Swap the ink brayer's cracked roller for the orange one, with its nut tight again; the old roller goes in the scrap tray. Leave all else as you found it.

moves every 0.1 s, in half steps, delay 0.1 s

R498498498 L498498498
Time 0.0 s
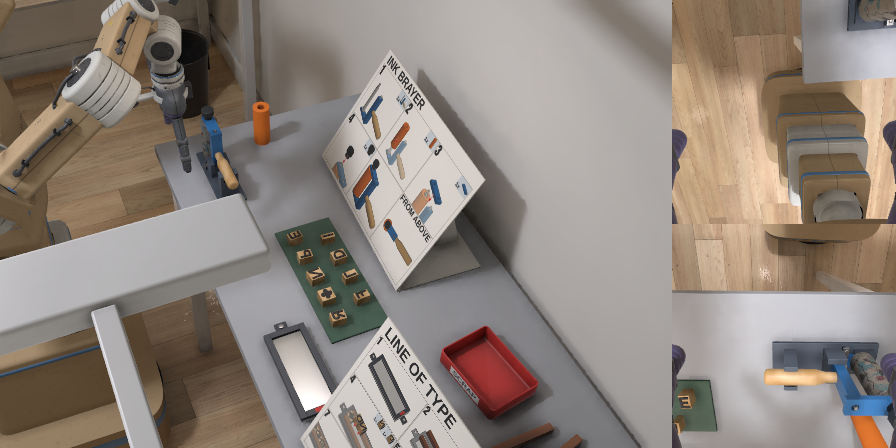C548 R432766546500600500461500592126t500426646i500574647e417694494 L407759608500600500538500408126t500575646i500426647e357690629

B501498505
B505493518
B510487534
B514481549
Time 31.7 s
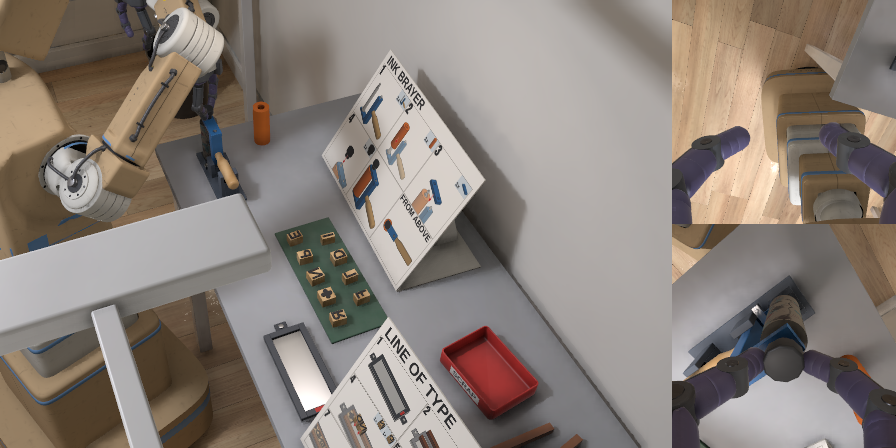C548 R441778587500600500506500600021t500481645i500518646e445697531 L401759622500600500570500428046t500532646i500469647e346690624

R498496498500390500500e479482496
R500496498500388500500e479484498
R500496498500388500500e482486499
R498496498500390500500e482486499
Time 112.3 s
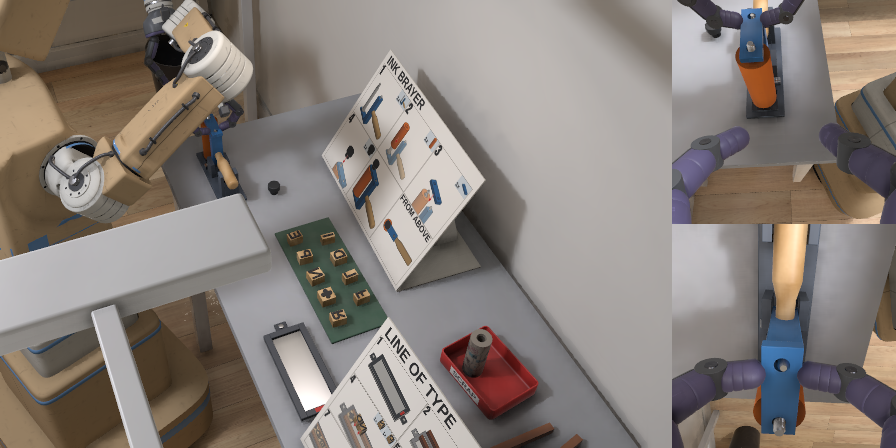C548 R445787578498600505410500457018t500481629i500516630e458702522 L423775609528571435408500460046t500532646i500469647e345705640

hold
Rt500506499i500489496
Rt500495509i500502509
Rt500472519i500529519
Rt500454516i500552516
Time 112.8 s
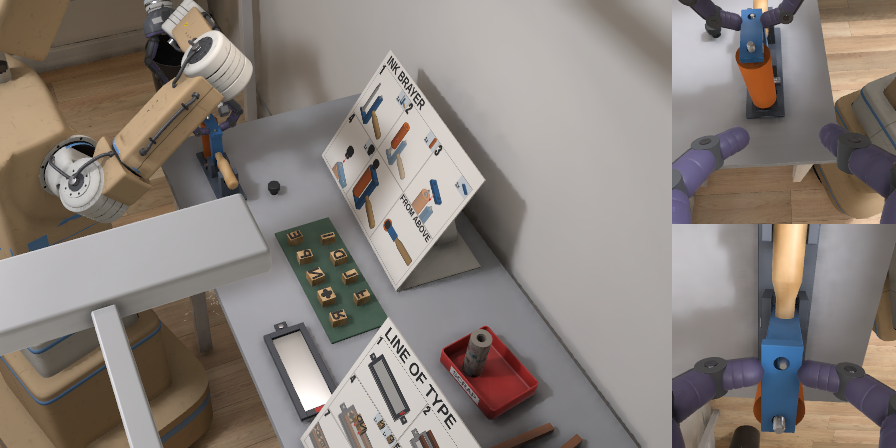C548 R445786578498600505410500457021t500478635i500515633e458702522 L423775609528571435408500460046t500532646i500469647e345705640

Rt500458507i500555508
Ri500534498
Rt500487497
hold
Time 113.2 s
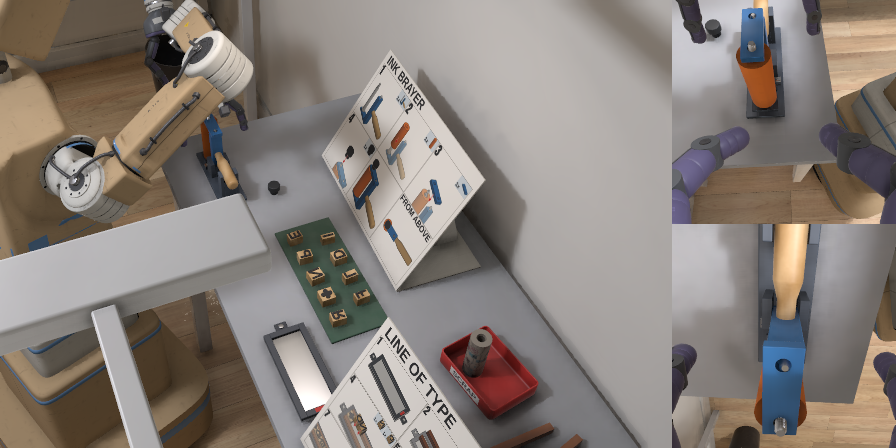C548 R445787578498600505410500457126t500430647i500573647e458702522 L423775609528571435408500460046t500532646i500469647e345705640

Rt500496499
Rt500497500
R498492498t500512501i500488500
R498482498t500513500
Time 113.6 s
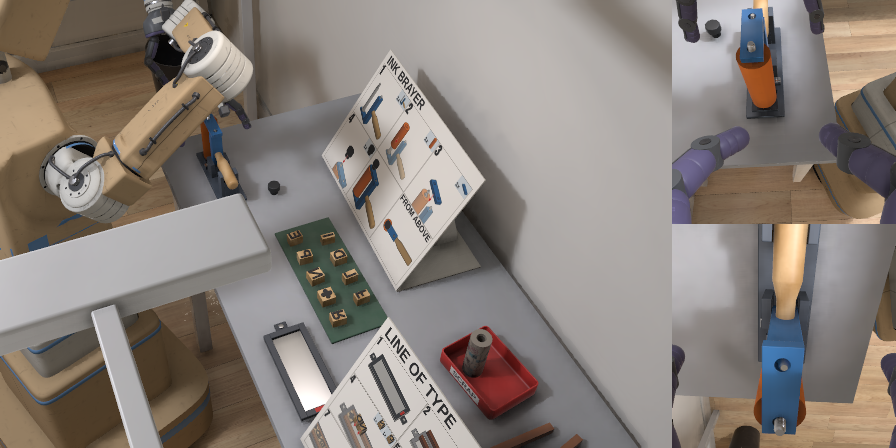C548 R445787578498600505410500457126t500428647i500571647e458702522 L423775609528571435408500460046t500532646i500469647e345705640

R498466498i500490499
R500452498500498500500t500506499i500490499
R507452495500492500500t500506500i500489500
R515464491500482498500t500506500i500488500
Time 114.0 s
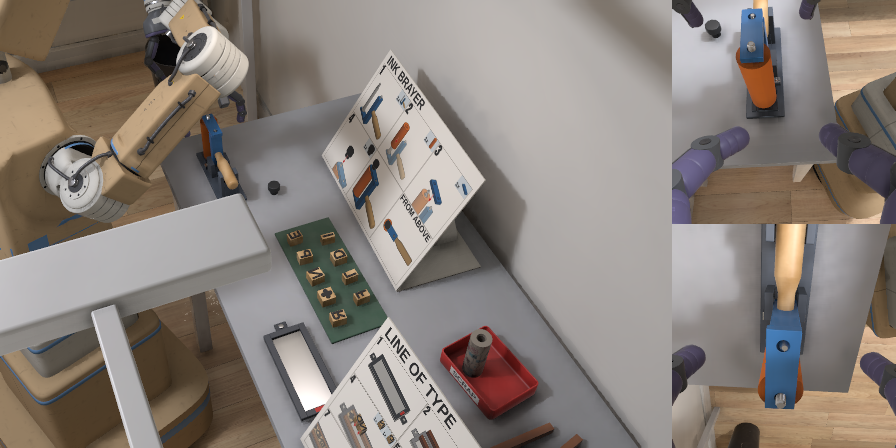C548 R445780578498600505410500456101t500440646i500558647e456699520 L423775609528571435408500460046t500532646i500469647e345705640

R524482488500474498500t500506500i500488500
R530496485498468498500t500507500i500488500
R533504482498464498500t500507500i500488500
R535508481499462496500t500508500i500488500
